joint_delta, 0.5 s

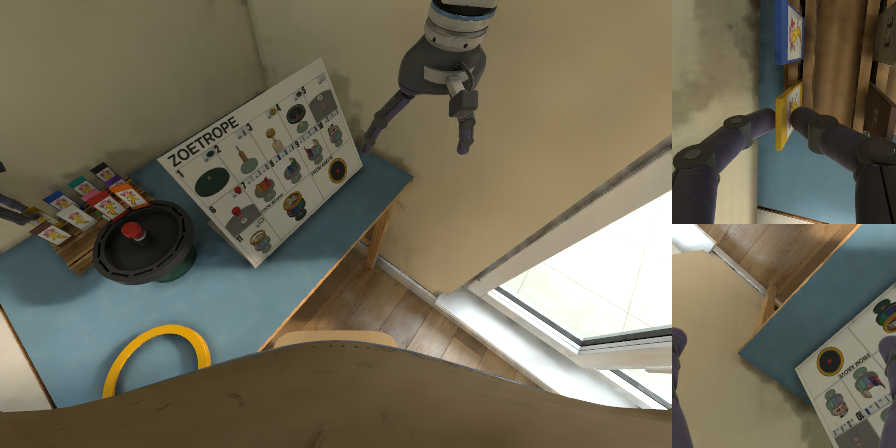R joints 124 9 -102 89 -84 32 78, 391 -118 1043, 0 0 -100, 0 100 0, 126, tips 0 -74 146, 0 74 147. L joints 91 65 -121 42 -48 21 133, 414 699 825, 28 10 -95, -55 -80 -25, 7, tips 0 12 146, 0 -12 147. Torso joints 476. Base. Camera 90 3 1328, 50 0 -86, 0 -100 0

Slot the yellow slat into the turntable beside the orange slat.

R500500500499500500500500i500500500 L495499501498505501501493t500491497i500515495 B500500500
